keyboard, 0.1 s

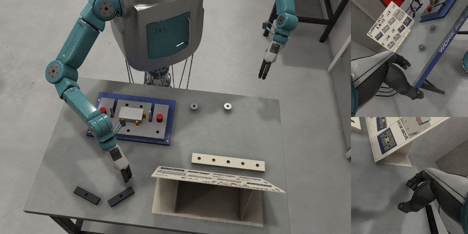R -163 1131 483, 0 100 -1, 53 0 -85, 58, tips 15 10 124, 21 84 125, 4 84 125. L 448 1056 956, 1 100 0, 41 0 91, 83, tips 15 2 125, 21 -95 126, 4 -96 125. Base. Camera 1180, 3 84 54, 100 -4 0

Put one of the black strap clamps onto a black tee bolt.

R> a2 f1 s17 q1 x4 thumb 0 -5 0 index 0 2 0 middle 0 1 0 L> x1
